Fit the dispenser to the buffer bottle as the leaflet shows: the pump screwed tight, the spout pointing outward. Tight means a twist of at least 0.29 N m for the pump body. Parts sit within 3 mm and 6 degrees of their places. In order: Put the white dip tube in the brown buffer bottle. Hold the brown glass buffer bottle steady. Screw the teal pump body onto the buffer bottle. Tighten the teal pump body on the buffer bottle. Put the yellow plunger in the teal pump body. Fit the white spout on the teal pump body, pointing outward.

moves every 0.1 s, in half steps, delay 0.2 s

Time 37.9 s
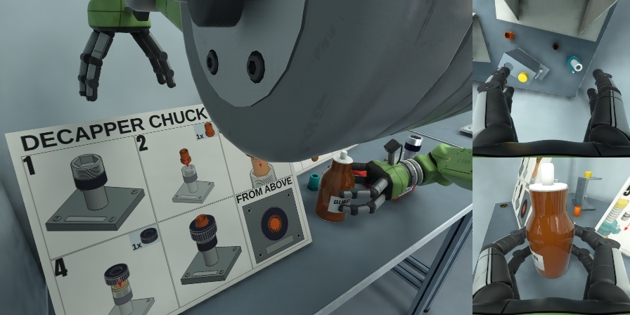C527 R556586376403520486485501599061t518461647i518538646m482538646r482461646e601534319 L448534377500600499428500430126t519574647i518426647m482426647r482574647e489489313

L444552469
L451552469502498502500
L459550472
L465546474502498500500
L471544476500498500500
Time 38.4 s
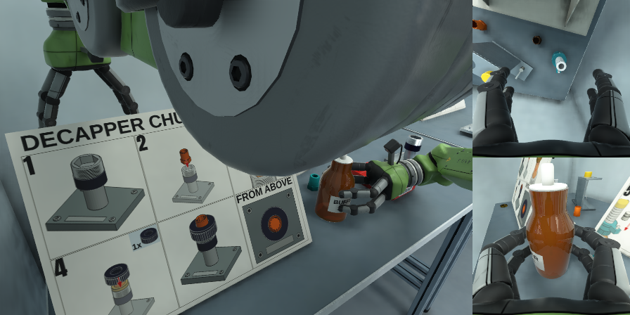C527 R556586375403520486485501599061t518461647i518538646m482538646r482461646e601534319 L432549369499600499430499429126t519574647i518426647m482426647r482574647e481498309

L479536481500498502500
L489520489
L496506496
hold
L502498498
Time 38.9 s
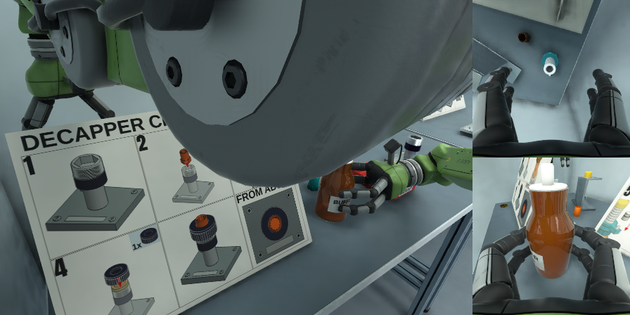C527 R556586375403520486485501599061t518461647i518538646m482538646r482461646e601534319 L427557365499600499430499428126t519574647i518426647m482426647r482574647e478502307

hold
hold
L502498498
hold
hold
L502498498
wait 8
L502500498
R502500498e502496504 Le498496502
Re502490508 L502500498e498490502
Re503482514 Le500484500
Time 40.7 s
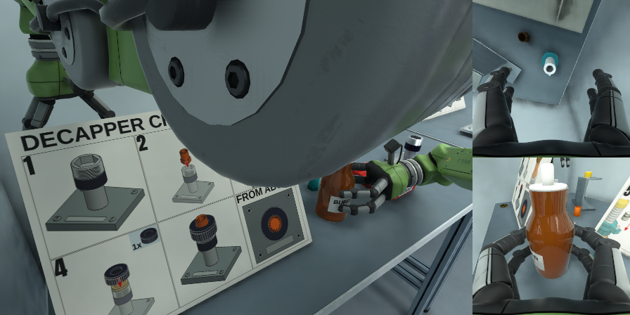C527 R556586375403520486485501599061t518461647i518538646m482538646r482461646e601534319 L427557366499600499430499428126t519574647i518426647m482426647r482574647e479502307

R500500498e503480514 Le500484500
Re503482512 Le500486500
Re503488510 Le500490500
Re502492508 Le500492500
Re502494506 Le500494500
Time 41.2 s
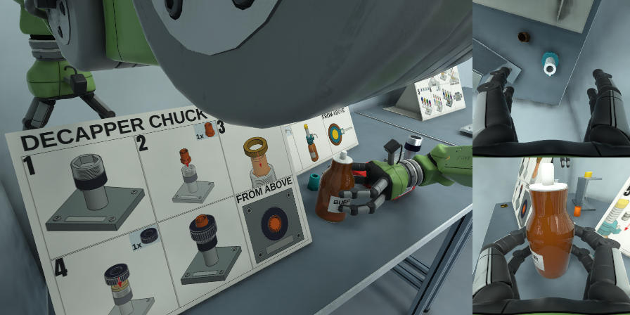C527 R556586375403520485485501599061t518461647i518538646m482538646r482461646e602529322 L427557366499600499430499428126t519574647i518426647m482426647r482574647e479498307

Re502494504 Le500494500
Re502496504 Le500494500
Re502490508
hold
hold
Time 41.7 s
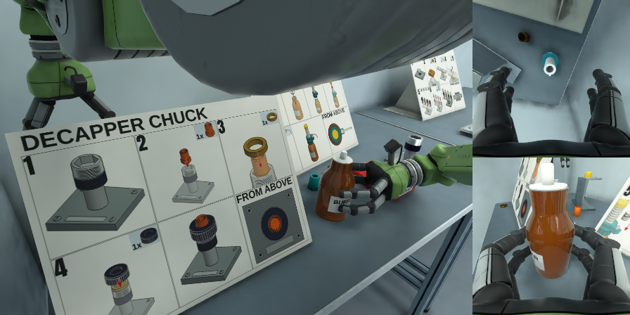C527 R556586375403520486485501599061t518461647i518538646m482538646r482461646e602528323 L427557366499600499430499428126t519574647i518426647m482426647r482574647e479497307

hold
hold
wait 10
L502532500t500495500i500505500m500505500r500495500
L504562500t500489500i500510500m500511500r500490500
L506568500t500489500i500511500m500511500r500489500
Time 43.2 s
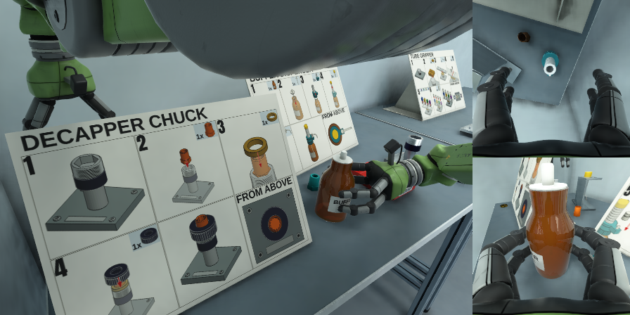C527 R556586375403520486485501599061t519461647i518538646m482538646r482461646e603527323 L427557366499600499430499428126t519574647i518426647m482426647r482574647e479496307

L504554500t500491499i500510499m500510499r500489499
L502552498t500494499i500510499m500510499r500489499
L500554498t500495500i500511500m500511500r500489500
L498554498t500494500i500505500m500510500r500495500
L500550498t500493500i500505500m500505500r500494500
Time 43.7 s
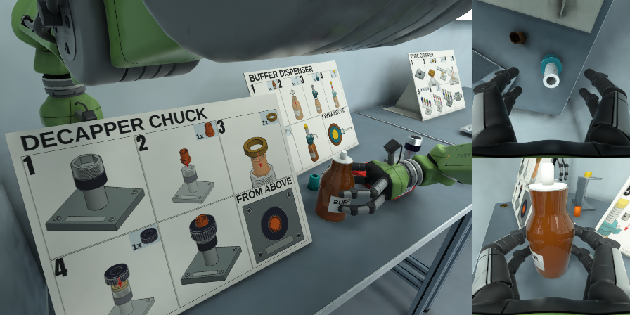C527 R556586375403520486485501599061t519461647i518538646m482538646r482461646e603527323 L428574366499600499430499428098t518559647i518444646m482444646r482555646e479502308

L500530498t500492500i500505500m500504500
Lt500501500i500506500m500506500r500494500
Lt500492500i500519499m500519499r500481499
Lt500498500i500501500m500499500r500500501
Lt500497500i500496500m500494500r500505500
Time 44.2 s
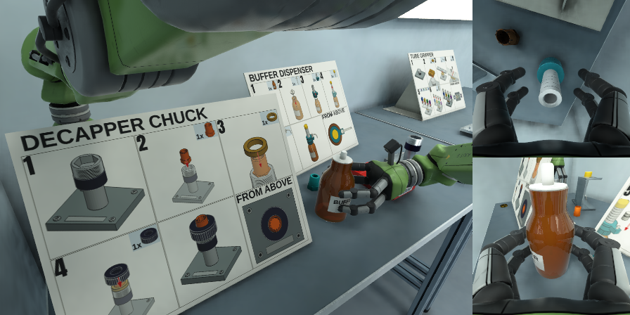C527 R556586375403520486485501599061t519461647i518538646m482538646r482461646e603527323 L427583366499600499430499428082t518551647i518453647m482455647r482546646e478504308

Re502496506 L500500498m500491500e498492502
Re501490510 Li500496500e496482504
Re503484514 Le496474504
Re505482516 L502498498e496472504
Re503484514 Le496474504
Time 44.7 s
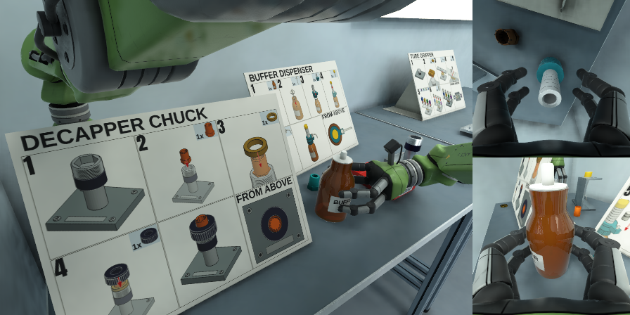C527 R556586375403520485485501599061t518461647i518538646m482538646r482461646e603526324 L427583366499600499430499428078t518547647i518453647m482453647r482547647e478502309

Re504490508 Le498482504
hold
hold
hold
L500510498
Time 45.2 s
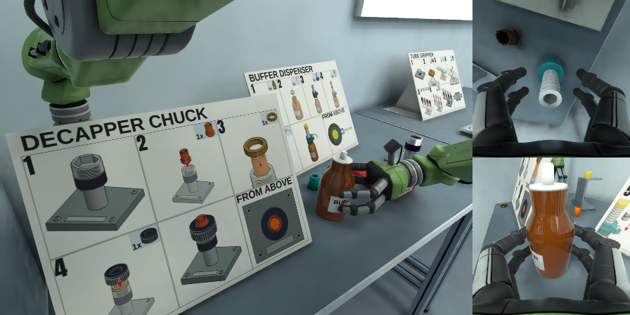C527 R556586375403520485485501599061t519461647i518538646m482538646r482461646e603522327 L427583366499600499430499428079t518547647i518453647m482453646r482548646e477497309

L500522498
L502530498
L502528498
L502522498
L502514498
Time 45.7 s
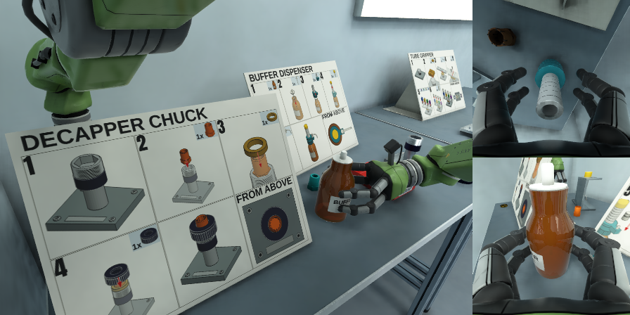C527 R556586375403520486485501599061t519461647i518538646m482538646r482461646e603523327 L427588366499600499430499428079t518547647i518453647m482453646r482548646e476497311

L502508496
hold
hold
hold
Lt500495500i500505500m500505500r500495500
hold
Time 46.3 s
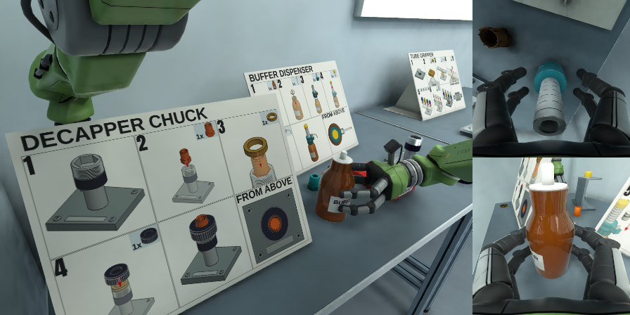C527 R556586375403520486485501599061t518461647i518538646m482538646r482461646e603523327 L427591366499600499430499428079t518547647i518453647m482453646r482548646e475497312

Lt500496500i500505500m500505500r500495500
Lt500496500i500505500m500505500r500495500
Lt500496500i500505500m500505500r500495500
Lt500496500i500505500m500505500r500495500
Lt500495500i500505500m500505500r500495500
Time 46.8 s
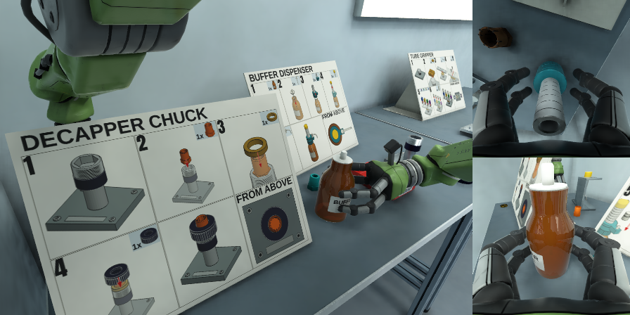C527 R556586375403520486485501599061t518461647i518538646m482538646r482461646e603523327 L427591366499600499430499428066t518541647i518459647m482459646r482541646e475497312

Lt500495500i500505500m500505500r500495500
Lt500495500i500505500m500505500r500495500
Lt500495500i500505500m500505500r500495500
Lt500494500i500505500m500505500r500495500
Lt500494500i500505500m500505500r500495500
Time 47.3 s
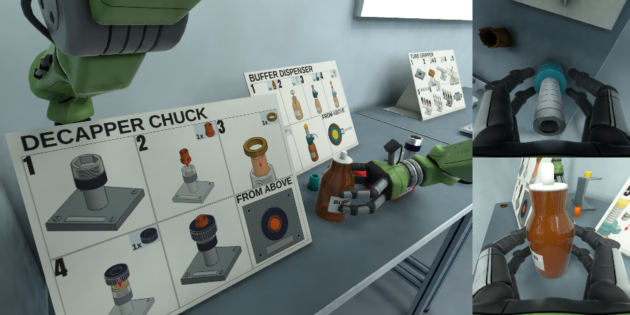C527 R556586375403520486485501599061t518461647i518538646m482538646r482461646e603523327 L427591366499600499430499428051t518534647i518466647m482466647r482534646e475497312

Lt500494500i500505500m500505500r500495500
Lt500494500i500505500m500505500r500495500
Lt500499500i500501500m500499500r500495500
Lt500494498i500507498m500506498r500494498
Lt500485494i500521493m500521493r500481494
Lt500476491i500534487m500534487r500469488
